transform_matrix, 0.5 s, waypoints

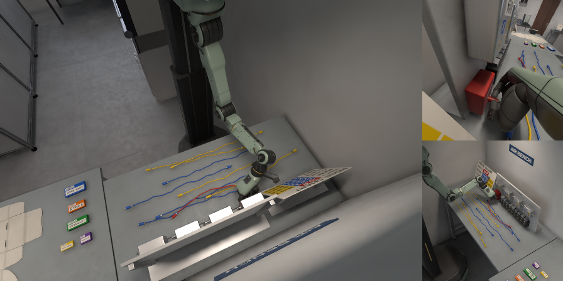R 695 -129 911, 43 -2 -90, -14 -99 -4, 0, tips 20 44 127, 24 69 132, 8 54 76, -14 52 67. Base. Camera 797 -404 1968, -42 24 -87, 51 86 -1
matrix: 0.892 -0.137 0.431 0.695 -0.140 -0.990 -0.024 -0.129 0.430 -0.039 -0.902 0.911; gripper: 0.000; thumb: 0.020 0.044 0.127; index: 0.024 0.069 0.132; middle: 0.008 0.054 0.076; ring: -0.014 0.052 0.067
base: 0.000 0.000 0.000

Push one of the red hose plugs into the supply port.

matrix: 0.889 -0.126 0.441 0.690 -0.130 -0.991 -0.022 -0.127 0.440 -0.038 -0.897 0.914; thumb: 0.026 0.064 0.116; index: 0.029 0.047 0.116
base: 0.001 0.000 0.001
